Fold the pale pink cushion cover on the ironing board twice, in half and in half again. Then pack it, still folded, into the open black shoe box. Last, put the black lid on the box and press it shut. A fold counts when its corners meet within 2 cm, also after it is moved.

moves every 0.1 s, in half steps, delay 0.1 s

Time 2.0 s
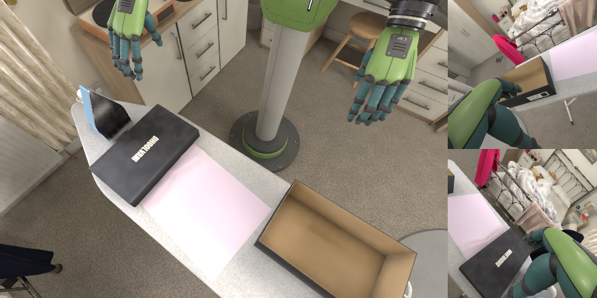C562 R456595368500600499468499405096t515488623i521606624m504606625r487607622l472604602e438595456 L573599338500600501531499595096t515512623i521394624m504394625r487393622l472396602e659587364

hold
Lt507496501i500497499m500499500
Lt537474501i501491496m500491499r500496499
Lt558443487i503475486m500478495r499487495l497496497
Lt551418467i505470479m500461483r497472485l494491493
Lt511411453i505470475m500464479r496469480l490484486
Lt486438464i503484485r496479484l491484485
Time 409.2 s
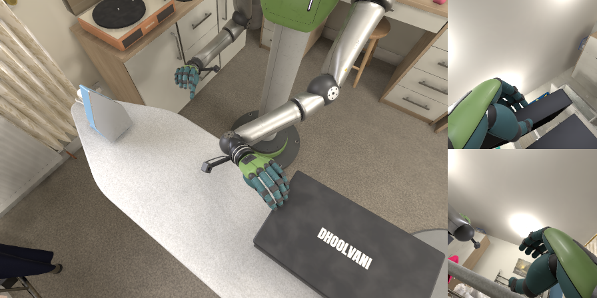C562 R468664404497514401500401486052t515514624i521580625m504581625r487580622l472583609e520670517 L530636291555521419500597525023t516471624i521433626m504433626r487433621l472435609e577639380

L499526498
L503522501r500502500
L511512503
L520504503
L522502504498500501500m500508497r500503499
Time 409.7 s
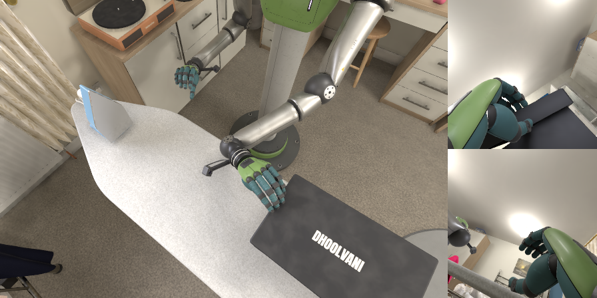C562 R468664404497514401500401486052t515514624i521580625m504581625r487580622l472583609e520670517 L530642291555520419502597525023t516471624i521433626m505433625r487433623l472435609e576640381

L520504503496500502500
L514508504491500505500
L509512504489500508500
L505514502490502510500
L506510499491502509500
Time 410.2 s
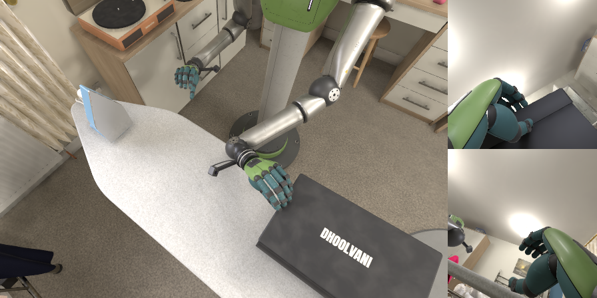C562 R468664404497514401500401486052t515514624i521580625m504581625r487580622l472583609e520670517 L534643292554518418498598520023t516471624i521433626m504433625r487434622l472435609e580643382

L505504497499500510500
L504500498505500509500
L502498499507500508500e506498494
L504500498507500508500
L501504497504500507500
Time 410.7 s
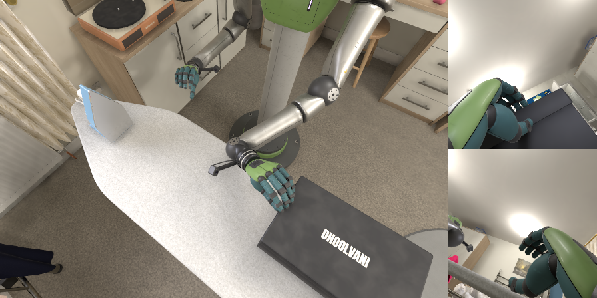C562 R468664404497514401500401486052t515514624i521580625m504581625r487580622l472583609e520670517 L535645292551522417489597520023t516471624i521433626m504433625r487434622l472435609e580643382

L500512500
L498516501
L498516501499500498500
L498510501
hold
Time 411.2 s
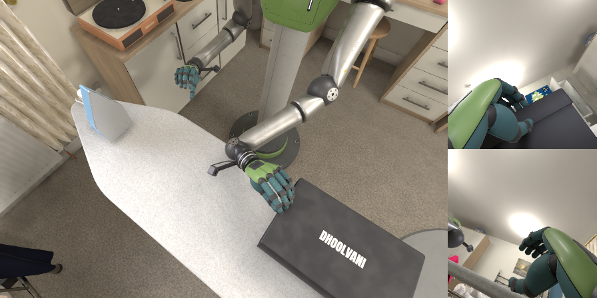C562 R468664404497514401500401486052t515514624i521580625m504581625r487580622l472583609e520670517 L535648292551525418486597521023t516471624i521433626m504433625r487434622l472435609e579642382

hold
L500500500t501482495i500508498m500506498r500501500
Lt500494498i500503499m500502499
Lt500501500i500499500m500499500r500499500l500499500
Lt500501500i500498500m500498500r500498500l500498500
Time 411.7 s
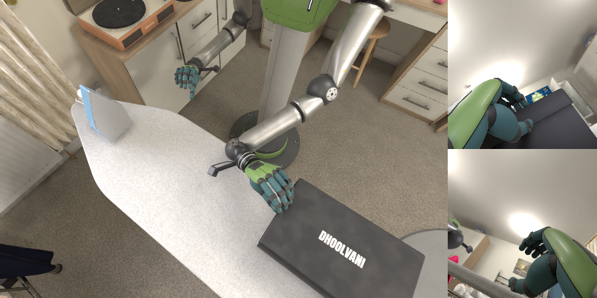C562 R468664404497514401500401486052t515514624i521580625m504581625r487580622l472583609e520670517 L535648292551525418487597521023t516472624i521433625m504434625r487434622l472435609e578642382

Lt500502500i500498500m500498500r500497500l500497500
Lt500502500i500497500m500497500r500497500l500497500
Lt500507500i500494500m500494500r500494500l500493500
Lt500511500i500492500m500492500r500492500l500490500
Lt499508500i500495500m500494500
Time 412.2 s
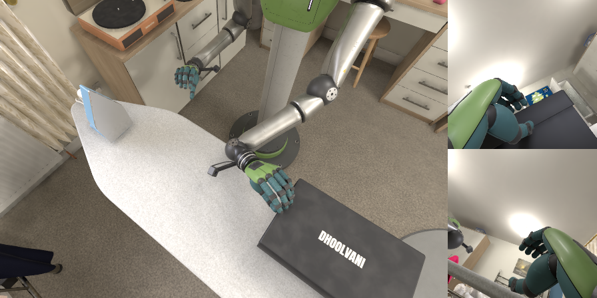C562 R468664404497514401500401486052t515514624i521580625m504581625r487580622l472583609e520670517 L535648292551525418487597521032t516475624i521429626m504429625r487430622l472431609e578642382

Lt499504500l500495500
Lr500499499
hold
hold
hold
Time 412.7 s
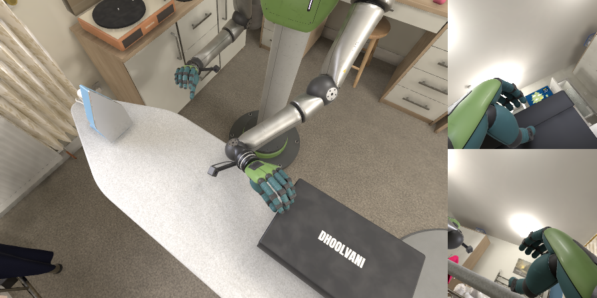C562 R468664404497514401500401486052t515514624i521580625m504581625r487580622l472583609e520670517 L535648292551525418487597521045t515483624i521424626m504423625r487423621l472422609e578642382

L497498504
L484490513503500501500
L469476523506500503500
L474450519515502510500
L489428508525502516500t500497500i500503500m500503500r500502500l500504500
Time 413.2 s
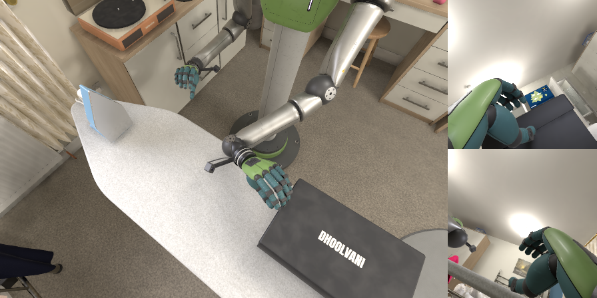C562 R468664404497514401500401486052t515514624i521580625m504581625r487580622l472583609e520670517 L533647294551526418486596522045t515483624i521424626m504423625r487423621l472422609e577642383

L509420495531504520500t500491500i500509500m500509500r500508500l500510500e520494482
L519426485533504519500t500488500i500512500m500512500r500512500l500513500
L531450477532504517500t500489500i500513500m500512500r500512500l500512500
L537472471533504519500t500490500i500506500m500505500r500510500l500505500
L546486464533504519500t500497500i500505500m500505500r500505500l500503500
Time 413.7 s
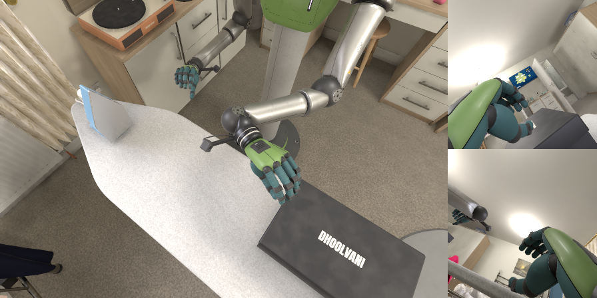C562 R468664404497514401500401486052t515514624i521580625m504581625r487580622l472583609e520670517 L533630294543554427473584546026t515474624i521434626m504433626r487432621l472433609e581641380

L552490458532506517500t500497500r500503500
L556490456532506517500t500498499i500503499m500502499e523486476
L556490456532504517500t501490497i500506498m500503499e522480472
L552492458532504517500t500499500i500501500m500501500
L551494459532504517500t500495499i500503500m500502500
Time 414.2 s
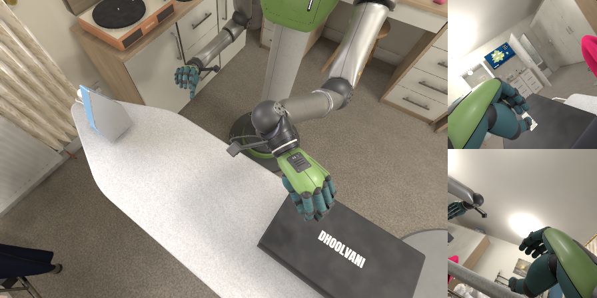C562 R468664404497514401500401486052t515514624i521580625m504581625r487580622l472583609e520670517 L547628283527582449462557573009t515465623i521442625m504440625r487440621l472438609e586638374

L549496460532504517500t500492497i500504498m500503499
L547502461530504518500t499502501i500498500m500499500
L552516458526502515500
L558530455522500511500m500498501
L553534460518500508500t500503501
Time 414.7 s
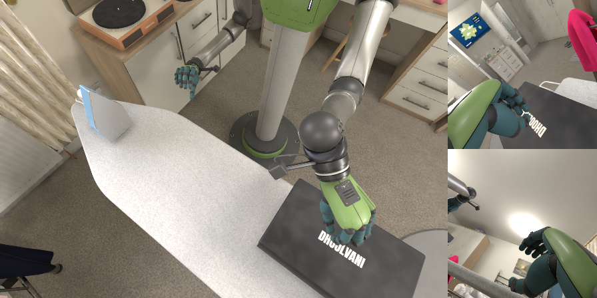C562 R468664404497514401500401486052t515514624i521580625m504581625r487580622l472583609e520670517 L558628274513595473458530586003t515461623i521444624m504442625r487440621l472438609e588630367

L542530468515500508500
L524518480
hold
hold
L498500501500500500500
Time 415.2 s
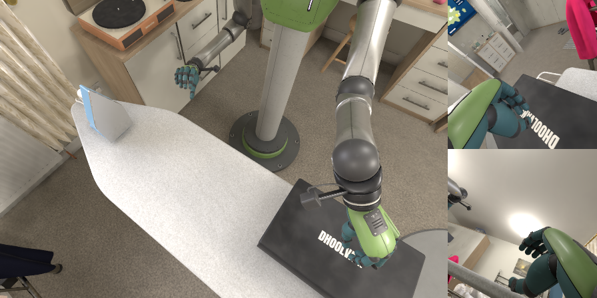C562 R468664404497514401500401486052t515514624i521580625m504581625r487580622l472583609e520670517 L569635266507599486457515589010t515465624i521441625m504440625r487440621l472438609e591626364

L498502501
L500514500
L500526500
L500534500
L500530500
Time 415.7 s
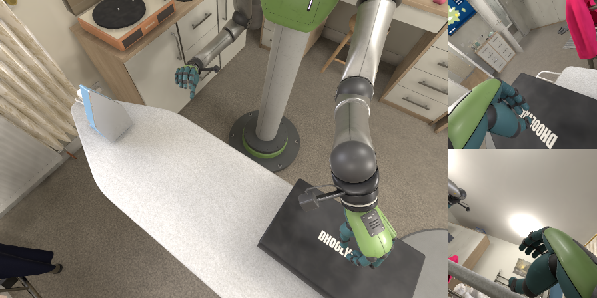C562 R468664404497514401500401486052t515514624i521580625m504581625r487580622l472583609e520670517 L569638266507599486457515589010t515465624i521441625m504440625r487440621l472438609e592628365

L500518500
L500506500
L500500500
hold
hold
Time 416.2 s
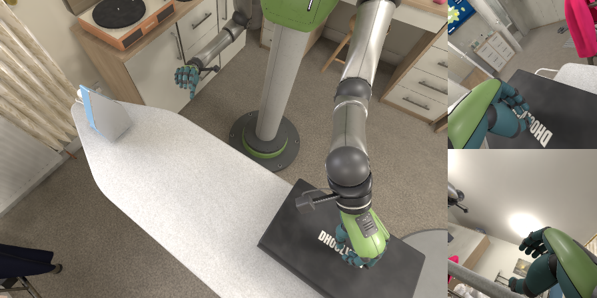C562 R468664404497514401500401486052t515514624i521580625m504581625r487580622l472583609e520670517 L568642266507599486457515589010t515465624i521441625m504440625r487440621l472438609e592629366

L500506500
L500512500
L500514500
L500518500
L502522499t501502500
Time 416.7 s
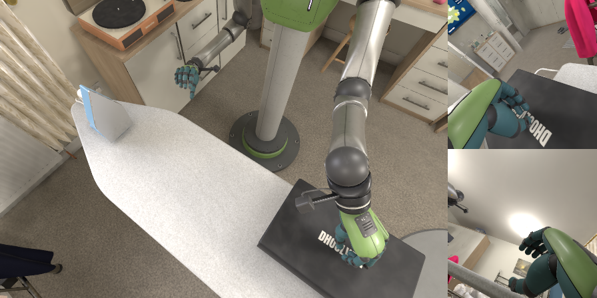C562 R468664404497514401500401486052t515514624i521580625m504581625r487580622l472583609e520670517 L568643266506599486457516589009t514465624i521441625m504440625r487440621l472438609e592630366

L502522499
L502522499
L501524497t502503501
Lt502503502
hold
